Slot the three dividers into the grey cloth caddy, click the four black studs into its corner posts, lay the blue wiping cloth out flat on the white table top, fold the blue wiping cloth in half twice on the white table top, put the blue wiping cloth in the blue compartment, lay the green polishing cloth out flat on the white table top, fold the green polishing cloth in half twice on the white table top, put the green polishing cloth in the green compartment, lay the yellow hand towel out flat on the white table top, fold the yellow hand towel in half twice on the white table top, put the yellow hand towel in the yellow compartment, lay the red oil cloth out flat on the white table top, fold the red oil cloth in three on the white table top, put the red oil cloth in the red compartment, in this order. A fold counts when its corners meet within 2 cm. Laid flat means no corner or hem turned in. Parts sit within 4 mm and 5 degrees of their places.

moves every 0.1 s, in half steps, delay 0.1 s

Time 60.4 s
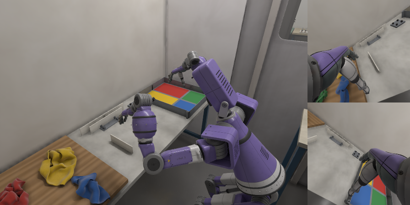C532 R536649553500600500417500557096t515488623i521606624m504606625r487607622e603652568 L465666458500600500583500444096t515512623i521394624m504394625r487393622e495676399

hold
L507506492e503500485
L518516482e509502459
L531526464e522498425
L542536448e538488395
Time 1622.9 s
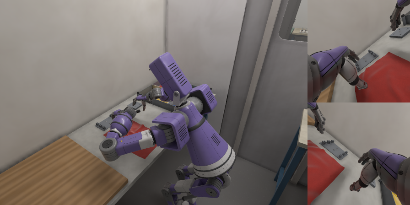C532 R464711571474596513415471543079t515500624i521594625m504594625r487595622e558699591 L432711526479595521567530432080t514501624i521406625m504405625r487405622e439682426

Le514556509
hold
hold
hold
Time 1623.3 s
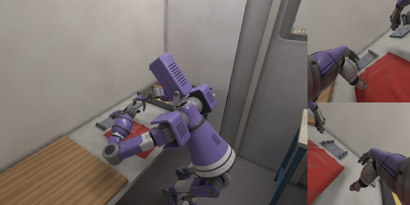C532 R464711571474596513415471543079t515500624i521594625m504594625r487595622e558699591 L432711526478595521567530432080t514501624i521406625m504405625r487405622e442692428

R500502498 L500502500m500501500
R501510487498502498500 L496510499497500497500t501501500i500499500m500499500r500499500
R504520470497502495500t500501500 L489520496495500495500t501502500i500498500m500498500r500498500
R504532454495502489500 L484530491492500492500t500503500i500497500m500497500r500497500
R501540442493502487500m500499500r500499500 L481536488490500490500t500501500i500498500m500499500r501499500
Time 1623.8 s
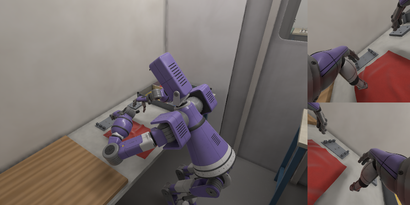C532 R464713568476596512414473544079t515500624i521594625m504594625r487595622e556701590 L431713526480596519567527431082t515502624i521405625m504405625r487404622e442692427

R503544438493502485500i500499500 L477540487487500489500t500504500i500496500m500496500r501496500
R504544436493504485500i499500500 L475542487487500489500t500502500i500498500m500498500r500498500
R504542436493504485500t500501500i500499500r500499500 L476542485487500489500t500505500i500496500m500495500r500495500
R504540436493502485500r500499500 L478540484487500489500t500501500i500499500m500498500r500498500
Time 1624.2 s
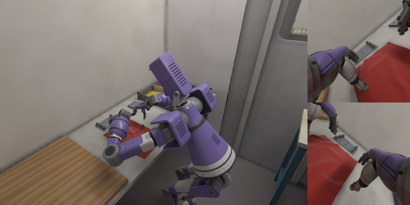C532 R466722555486599507413484547078t515500624i521593625m504593625r487594622e548706585 L426722523489599510569515429090t515506624i521401625m504401625r488401622e442693426

R502540436493502485500t500505500i500497500m500498500e460520470 L479542488490500490500t500504500i500496500m500495500r500495500
R501540440493502487500t500501500i500499500m500499500 L481542490490500490500
R500534461494502491500 L488536494
R500526484 L496528499498500498500
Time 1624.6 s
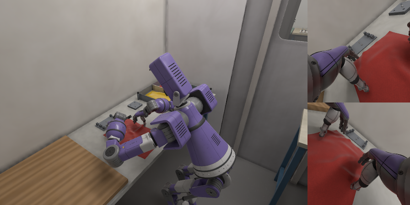C532 R466731541497600502413496549073t515503624i521591625m504592625r487593622e540711577 L422731519497600501570503428096t515509624i521396625m504397625r488396622e443694426

R502522498500500500500 L500524500
R500522502 L502522498
R500518500 L502518498
R500514500 L500512500
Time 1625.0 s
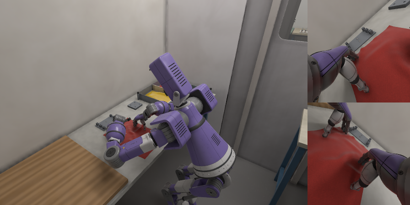C532 R467737539498600501413498550075t515502624i521592625m504592625r487593622e540714576 L422737519498600500570502428096t515510623i521396625m503396625r488395622e444696426

L500506500
Lm501500500
hold
Rt501500500
